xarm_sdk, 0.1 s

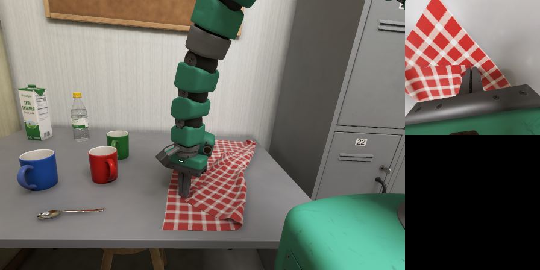R 445 294 17, 1 1 -100, 49 87 1, 3. Camera -80 302 362, 95 -9 -31, -7 -99 8
arm.set_servo_cartesian([445.1, 293.6, 17.5, 179.3, 0.0, 150.6])
arm.set_gripper_position(20)

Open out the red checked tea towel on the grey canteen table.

arm.set_servo_cartesian([445.5, 293.6, 17.2, 179.3, 0.0, 150.6])
arm.set_gripper_position(13)
